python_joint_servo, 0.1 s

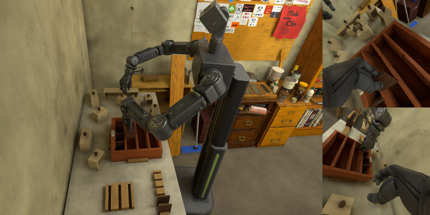R joints 61 50 -75 93 92 -51 -36, 526 -163 230, 0 0 -100, 36 93 1, 30, tips 13 18 105, 20 61 105, 5 61 105, -8 34 55, -18 33 50. L joints 54 33 -79 91 64 -69 -18, 467 108 138, -12 39 -91, -25 88 41, 4, tips 13 -29 105, 20 -44 106, 5 -46 105, -9 -36 47, -18 -35 43. Torso joints 942. Base. Camera 338 1079 1068, -3 -79 -61, -100 -2 9
right.servo_j([1.063, 0.877, -1.311, 1.620, 1.612, -0.887, -0.636])
right.gripper.move(0.030)
right.move_thumb(0.013, 0.018, 0.105)
right.move_index(0.020, 0.061, 0.105)
right.move_middle(0.005, 0.061, 0.105)
right.move_ring(-0.008, 0.034, 0.055)
right.move_little(-0.018, 0.033, 0.050)
left.servo_j([0.949, 0.576, -1.374, 1.583, 1.125, -1.210, -0.320])
left.gripper.move(0.004)
left.move_thumb(0.013, -0.029, 0.105)
left.move_index(0.020, -0.044, 0.106)
left.move_middle(0.005, -0.046, 0.105)
left.move_ring(-0.009, -0.036, 0.047)
left.move_little(-0.018, -0.035, 0.043)
torso.move(0.942)
base.move(0.000, 0.000, 0.000)

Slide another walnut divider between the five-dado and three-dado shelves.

right.move_thumb(0.013, 0.017, 0.104)
right.move_middle(0.006, 0.061, 0.105)
left.servo_j([0.954, 0.564, -1.374, 1.557, 1.153, -1.213, -0.373])
left.gripper.move(0.000)
left.move_thumb(0.014, -0.041, 0.101)
left.move_index(0.019, -0.040, 0.104)
left.move_middle(0.005, -0.043, 0.104)
left.move_ring(-0.009, -0.037, 0.047)
